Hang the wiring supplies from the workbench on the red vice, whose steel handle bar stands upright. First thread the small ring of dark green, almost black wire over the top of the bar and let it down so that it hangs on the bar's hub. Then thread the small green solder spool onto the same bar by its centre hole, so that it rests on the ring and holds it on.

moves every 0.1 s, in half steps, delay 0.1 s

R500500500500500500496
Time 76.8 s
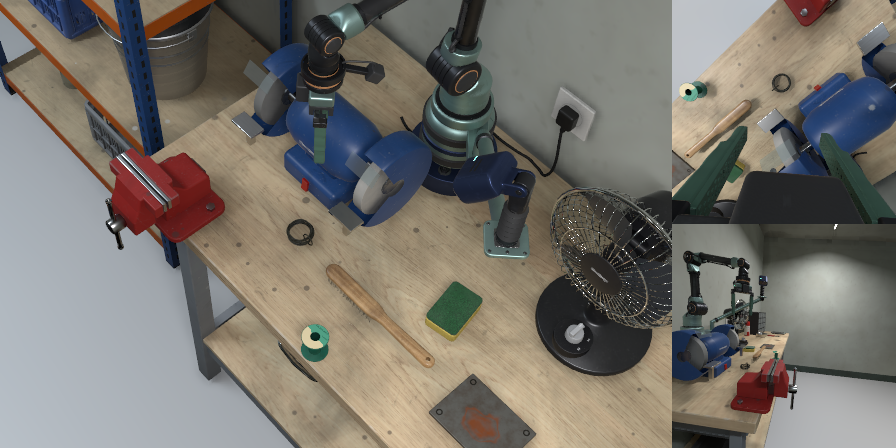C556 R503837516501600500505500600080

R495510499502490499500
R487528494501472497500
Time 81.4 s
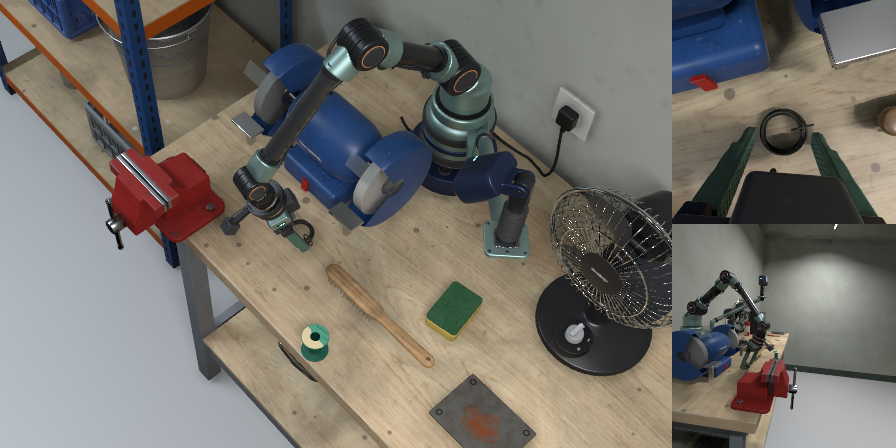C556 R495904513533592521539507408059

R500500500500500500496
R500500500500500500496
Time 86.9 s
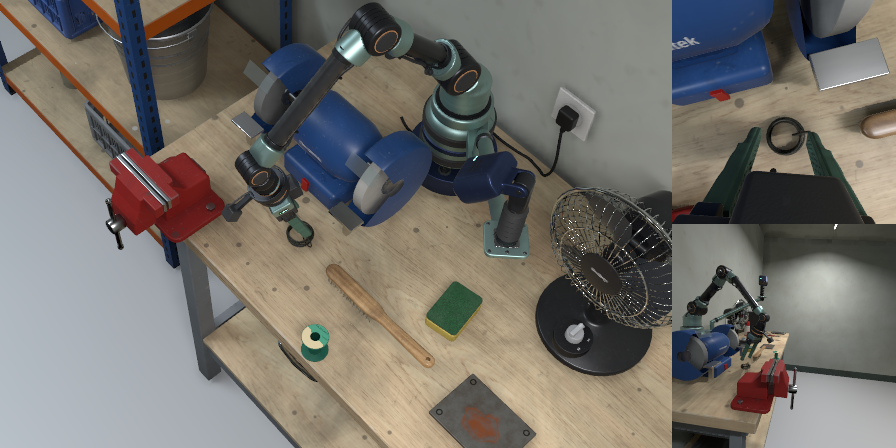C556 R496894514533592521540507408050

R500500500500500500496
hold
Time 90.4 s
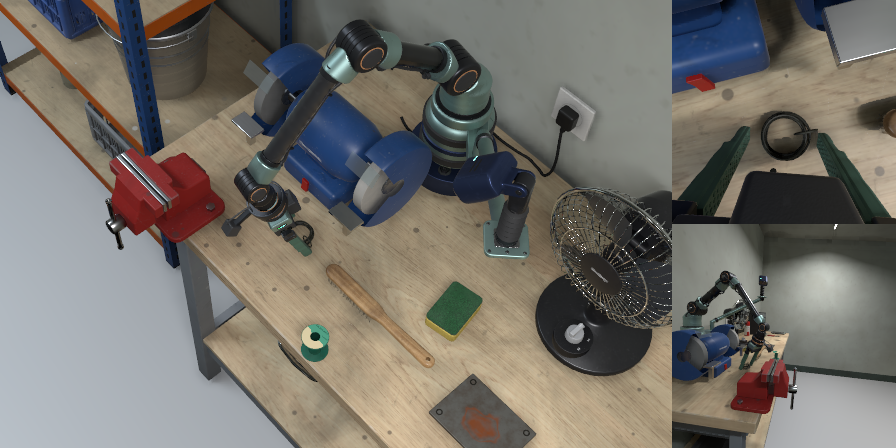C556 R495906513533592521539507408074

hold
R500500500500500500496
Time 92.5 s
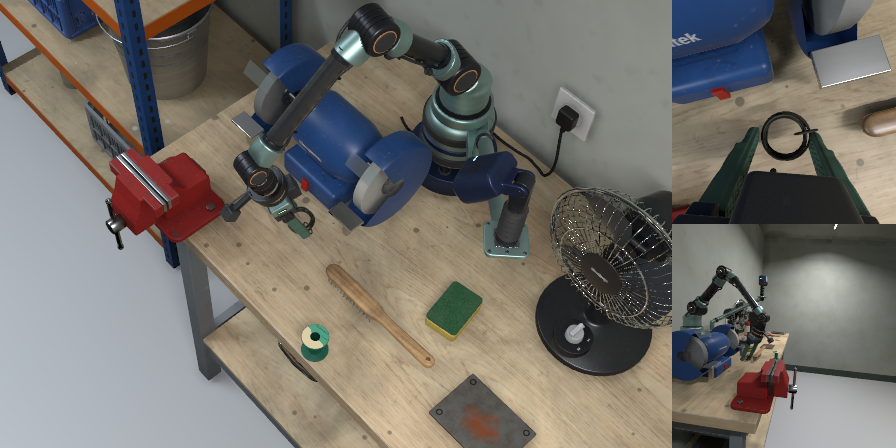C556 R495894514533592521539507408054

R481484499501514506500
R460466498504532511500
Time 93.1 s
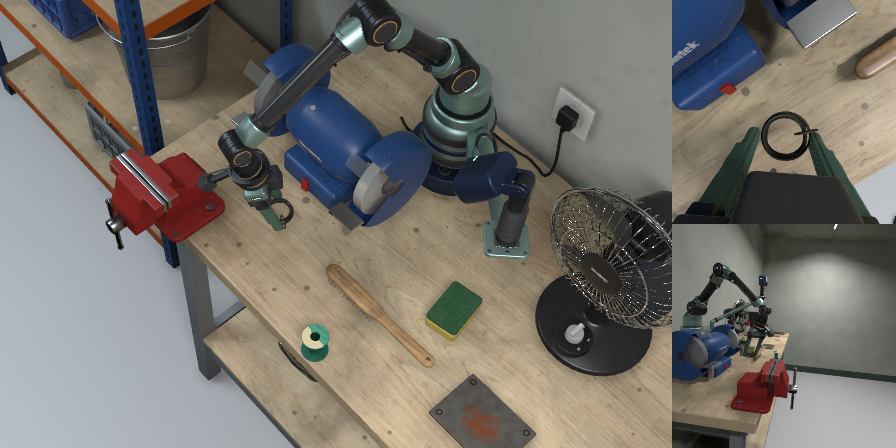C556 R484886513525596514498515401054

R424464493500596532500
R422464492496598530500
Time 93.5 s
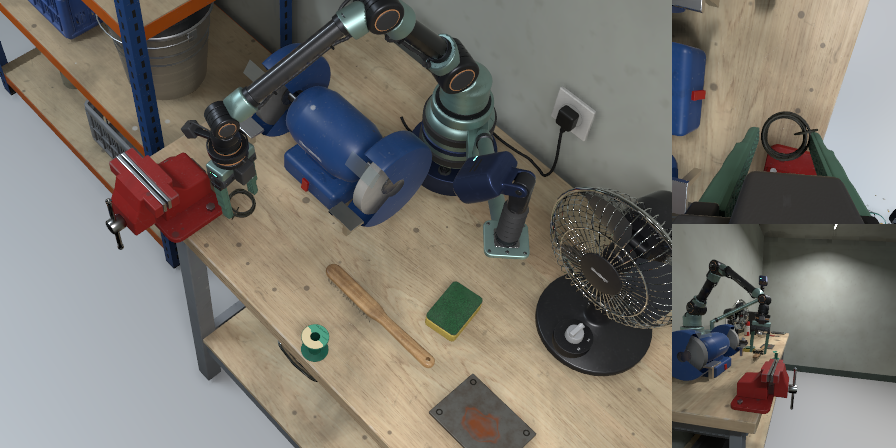C556 R466878511506600503429506430054

R419470496483598523500
R418470494480596521500
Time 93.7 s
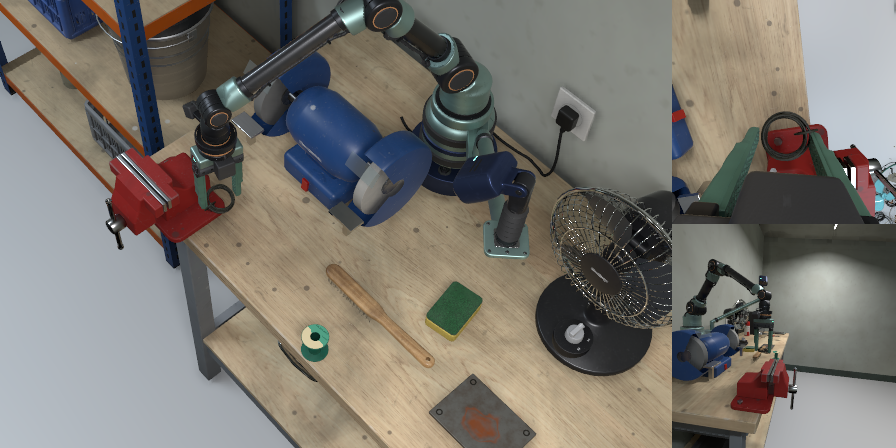C556 R457874511496600498408496461054

R415472496475596521500
R415474496470596520500
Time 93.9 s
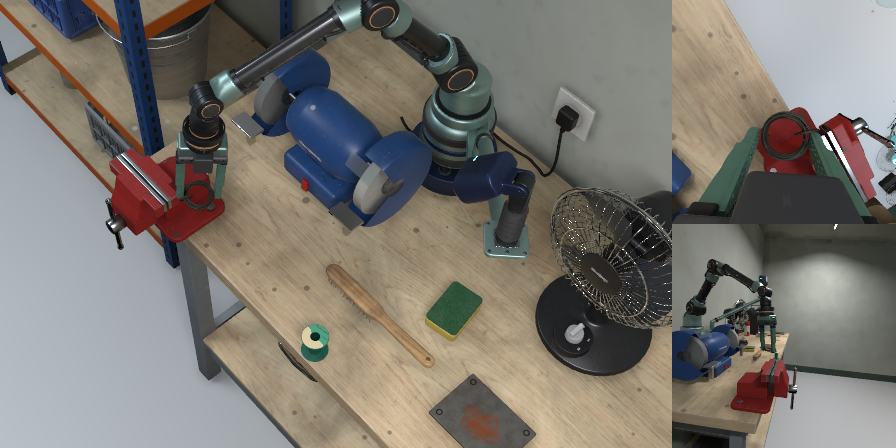C556 R448871510486599494401486498054

R413478497465596520500
R409480499463590516500
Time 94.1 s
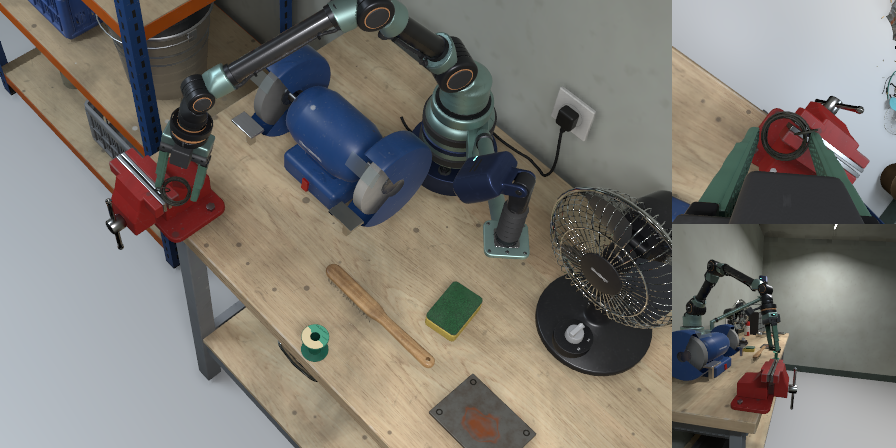C556 R439868510476597491408481535054

R401484497466574513500
R397488497474556510500
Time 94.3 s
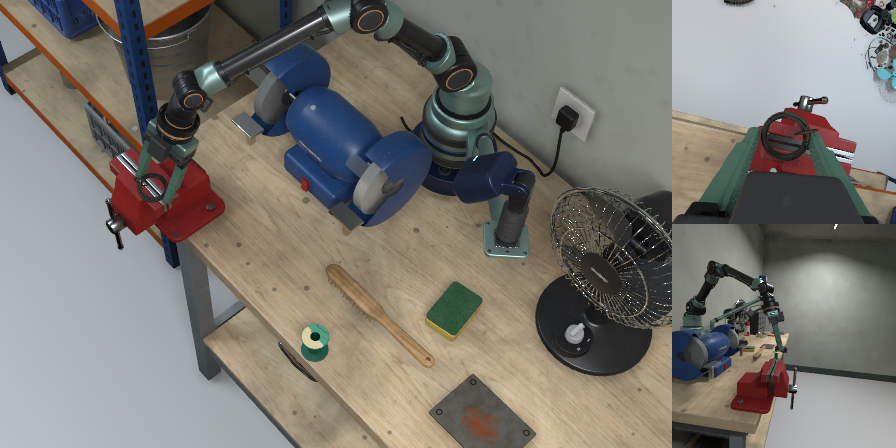C556 R429866509466593488427483566054

R411496498485532506500
R437500499495512503500
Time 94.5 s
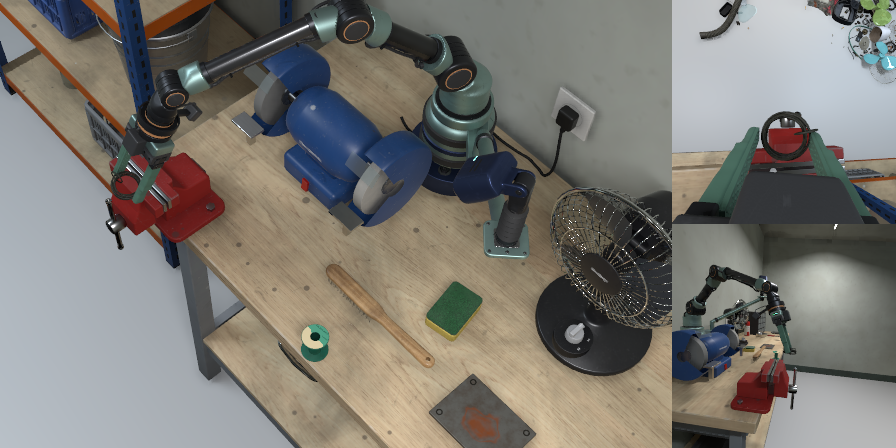C556 R417865509460591487445488582054

R466502501
hold
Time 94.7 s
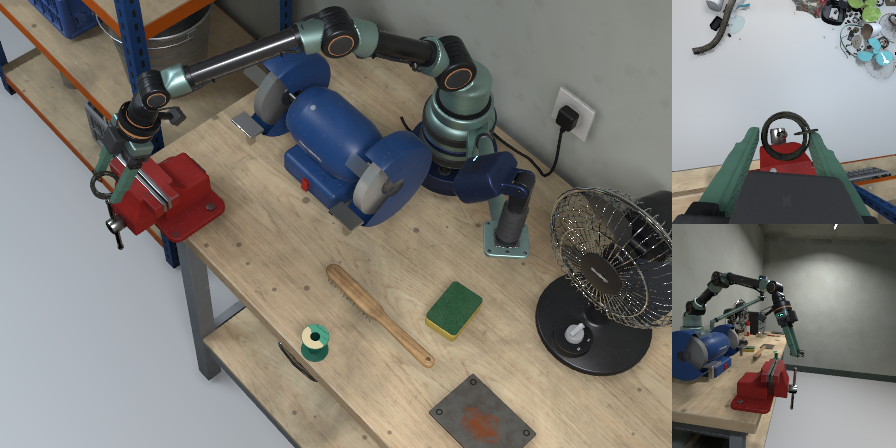C556 R410865509459590487449490586054

hold
hold
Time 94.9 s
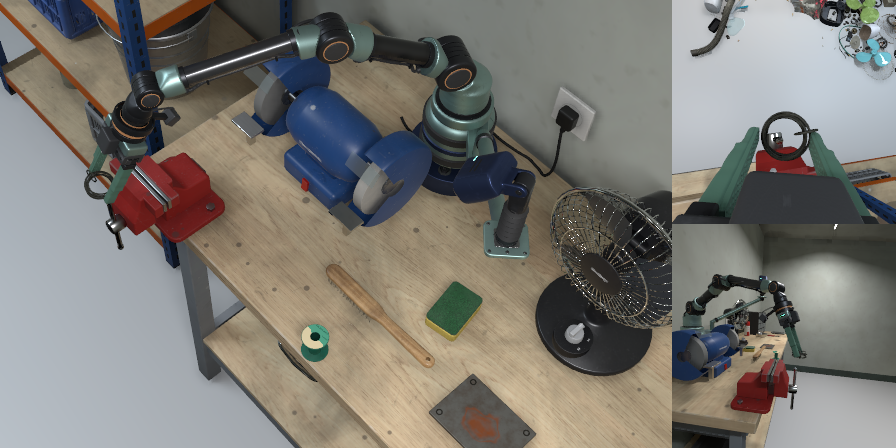C556 R409865509458590487449489586054

R502520499
R502542499
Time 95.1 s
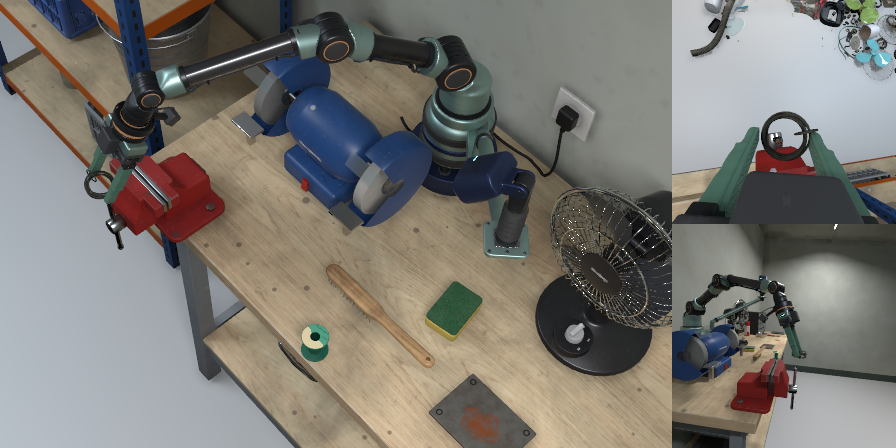C556 R409865509458590487449489586054

R502552499
R502556499
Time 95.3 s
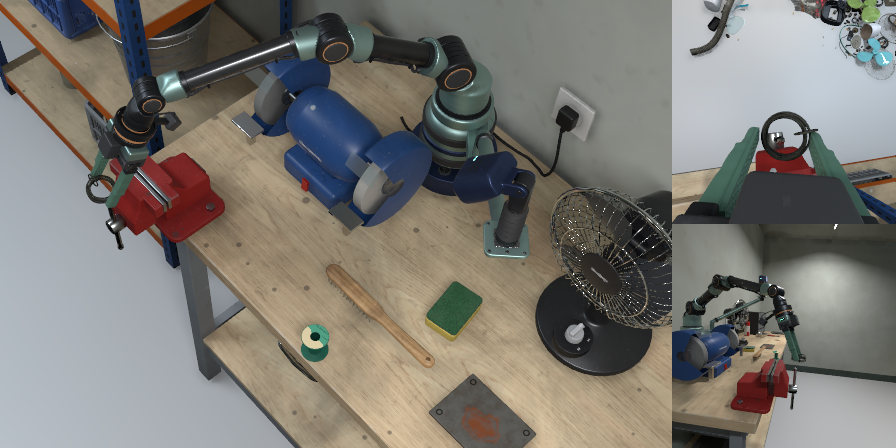C556 R409870509458590487449489586054

R498558497
R495556496
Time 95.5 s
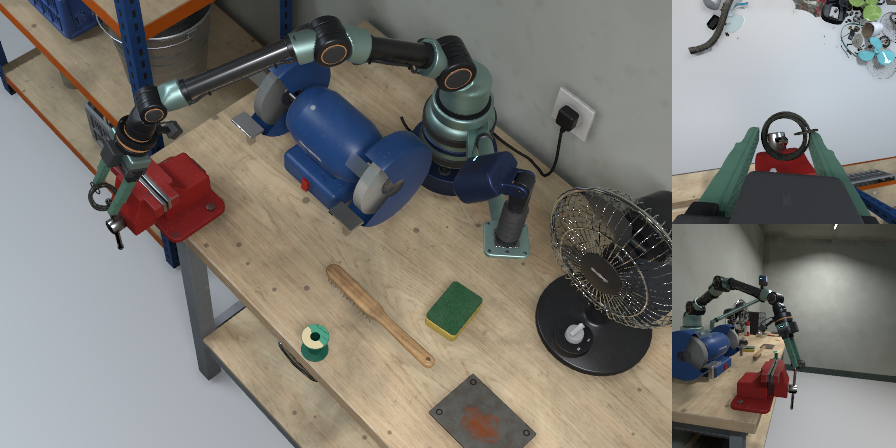C556 R409876509458590487449489586054

R496546498
R498540497
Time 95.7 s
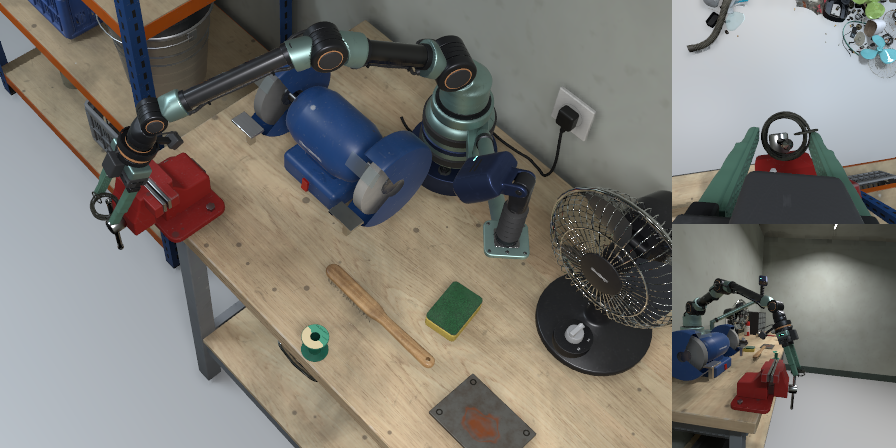C556 R409882508458590487449489585054

R499532498
R499524498500500500514
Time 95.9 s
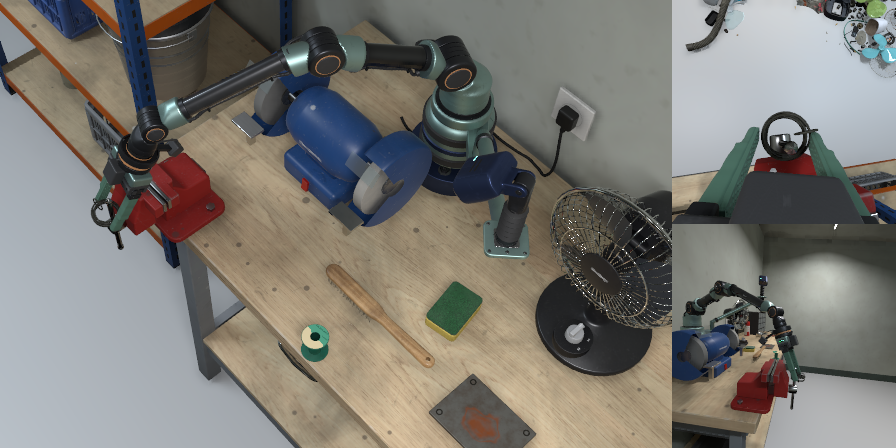C556 R408887508458590486449489585054

R500514500500500500511
hold
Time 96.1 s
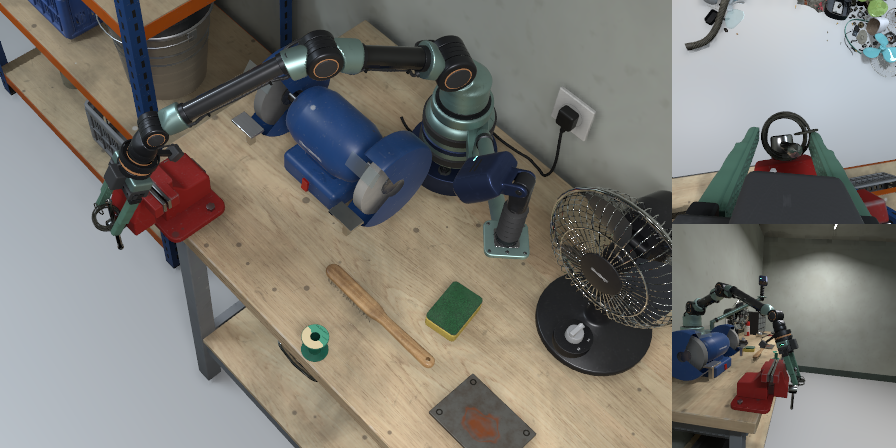C556 R408890508458590486449489585057

hold
hold
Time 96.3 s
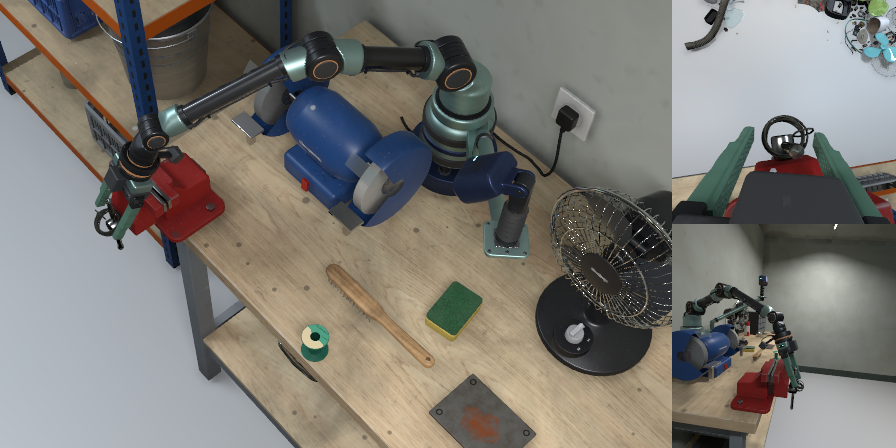C556 R408890508458590486449489585065

hold
R507476500500500500505
R516450500
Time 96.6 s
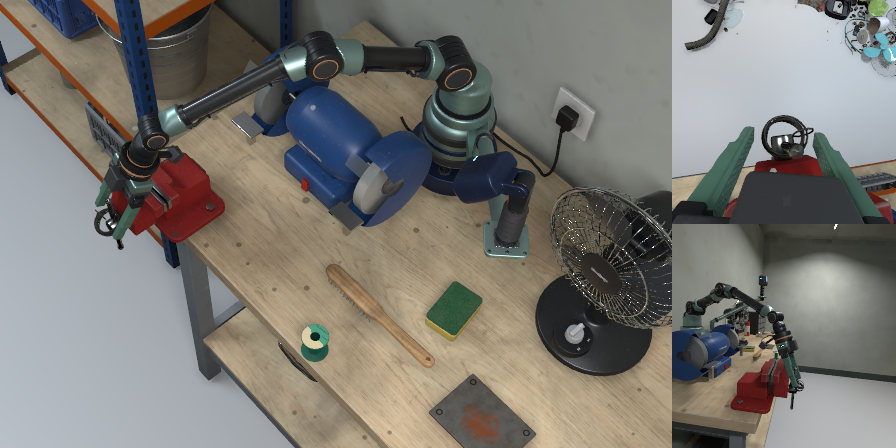C556 R408890508458590486449489585065

R537430493497502499500
R557420483496502498500
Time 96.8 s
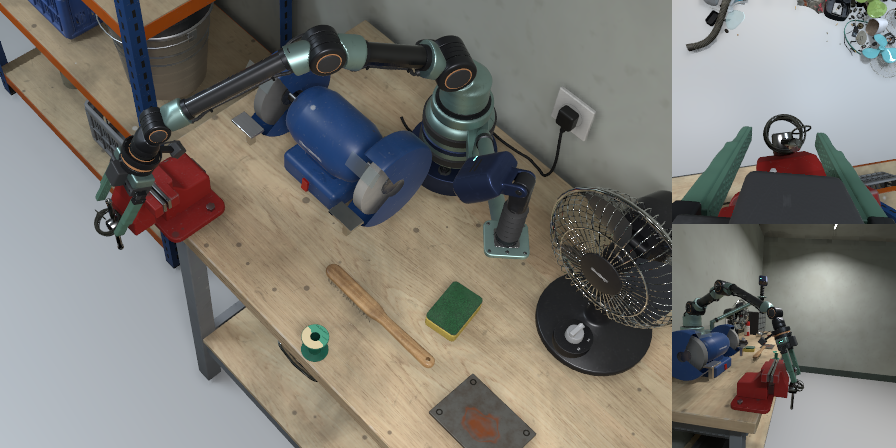C556 R410885508458590486449489585070

R578426471496500498500
R594444462496498498500
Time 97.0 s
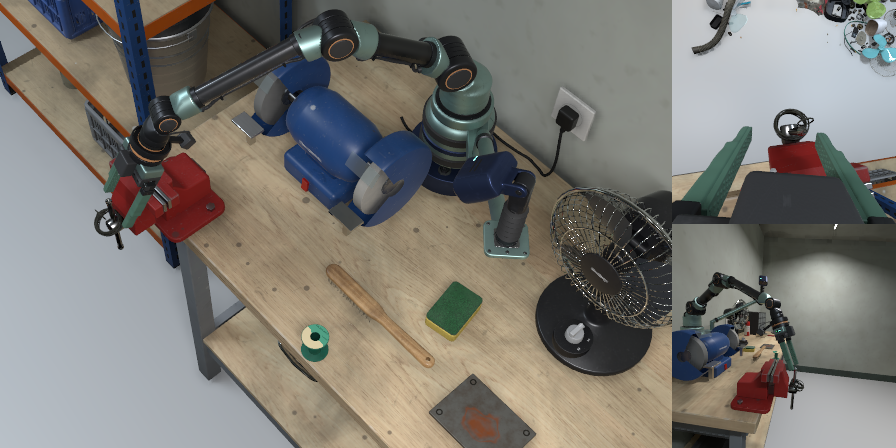C556 R416876506458590485450491586070

R603462455496494498500
R606476451496492498500
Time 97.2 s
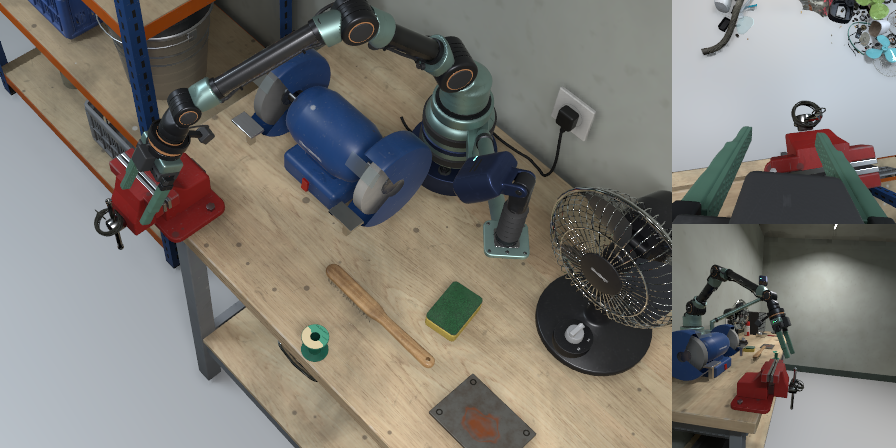C556 R426869502459590483449493586070

R607490446495492496500
R610500442495490496500
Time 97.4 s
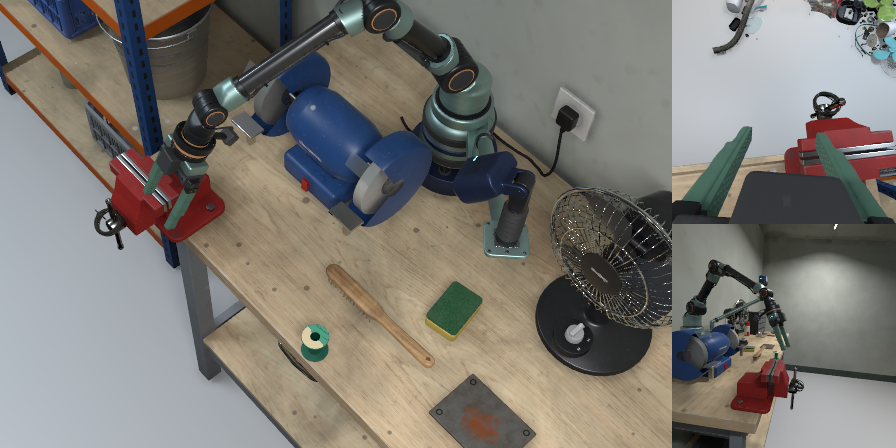C556 R437867498460589481447494584070

R609508440495488496500
R609514437495488496500
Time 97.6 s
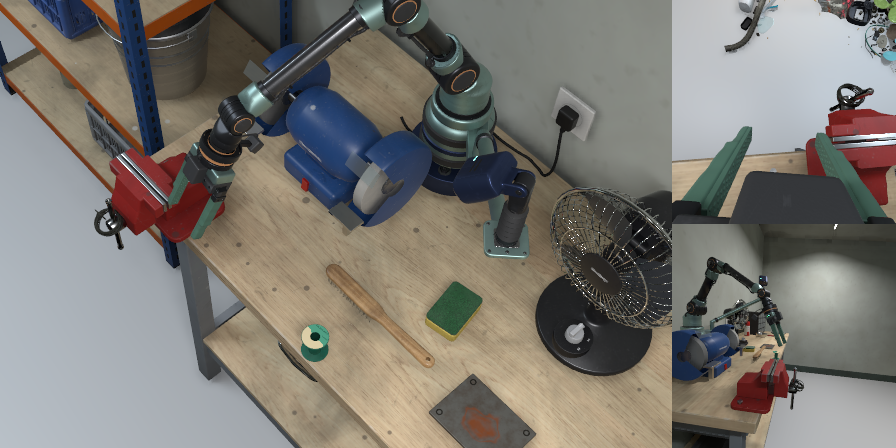C556 R449866492461590478444496583070

R607520437497486495500
R608526436498482497500
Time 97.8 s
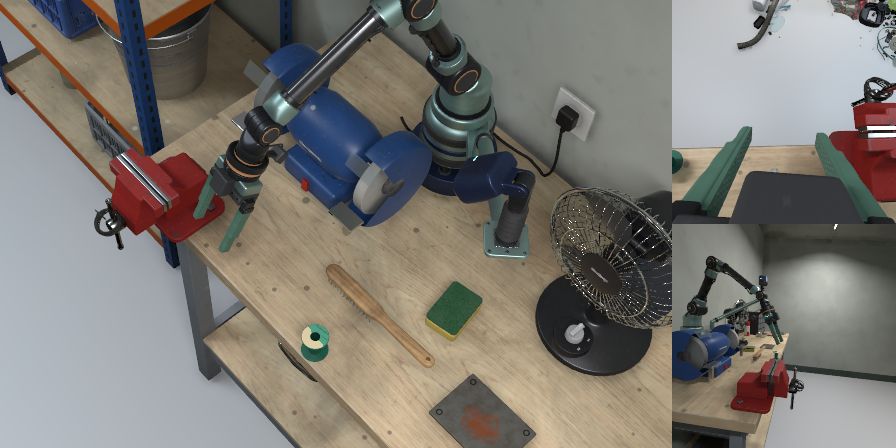C556 R460868486463590475440498580070

R606530435499480498500
R603536434499476498500
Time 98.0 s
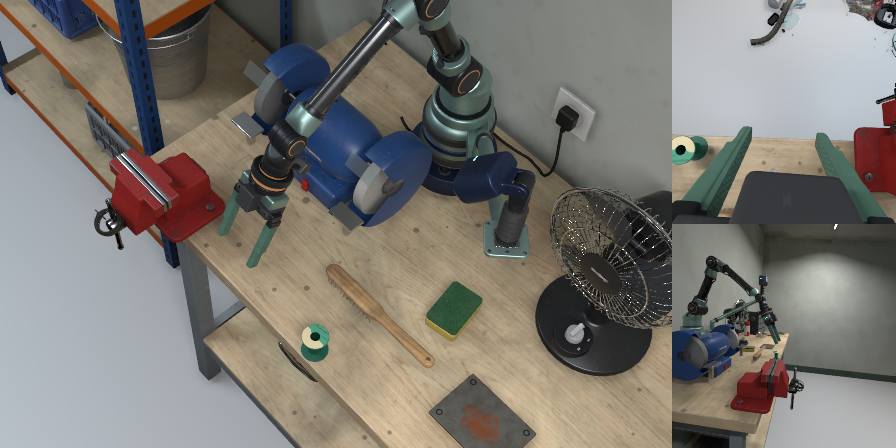C556 R472870479466590472435499576070

R602542432499474498500
R600548433499474498500
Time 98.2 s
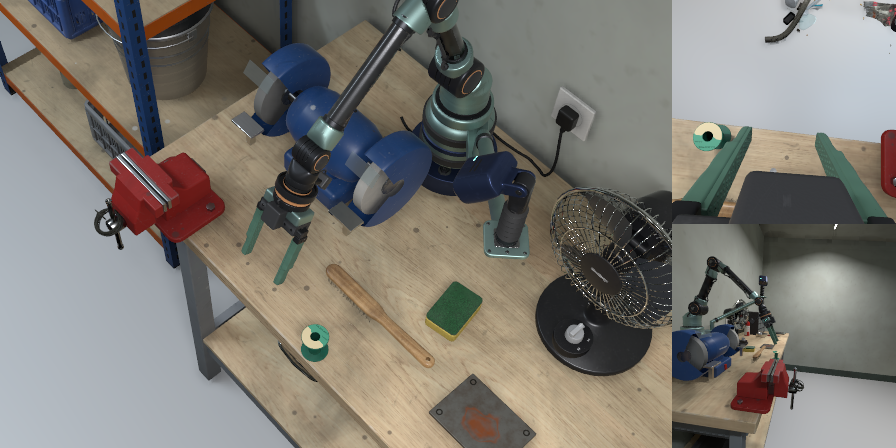C556 R483874473469590469429500570070

R589552435500476500500
R577558437500478500500
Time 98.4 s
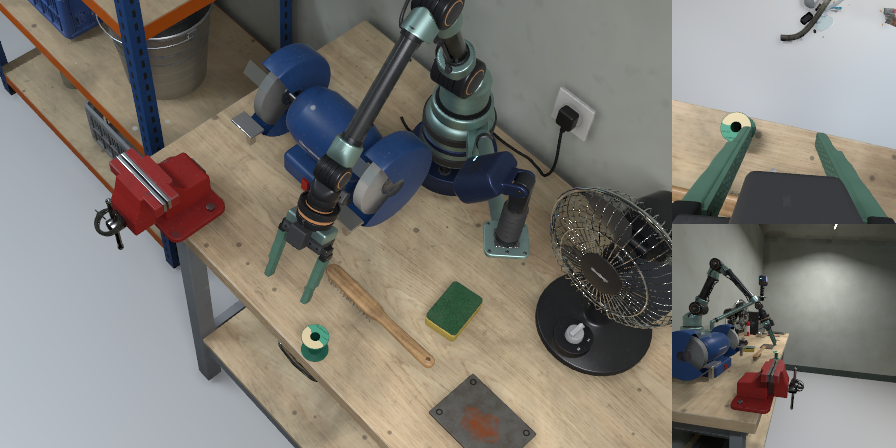C556 R493879466472590466422500563070

R552554450500484500500
R527544464500492500500
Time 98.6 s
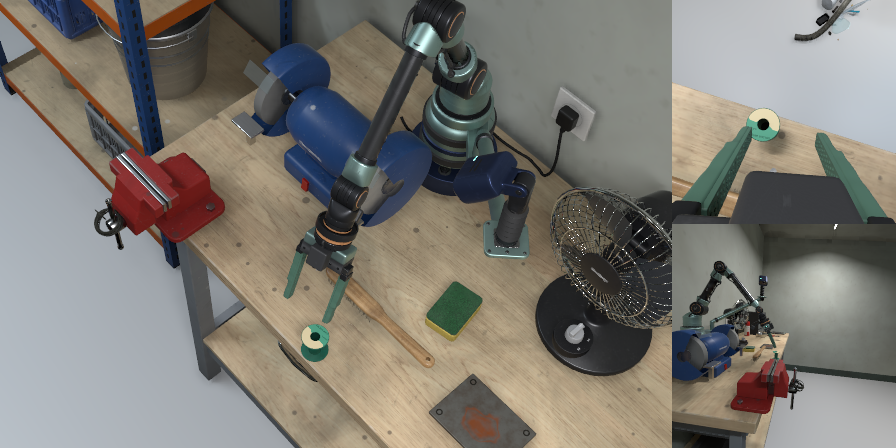C556 R501885460475590464417500556070

R514526480500496500500
R507508492
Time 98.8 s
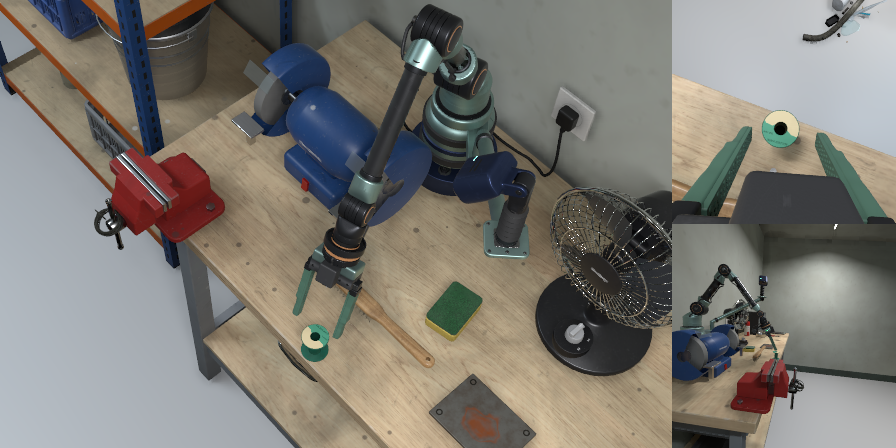C556 R504890456477590463415500553070

hold
hold
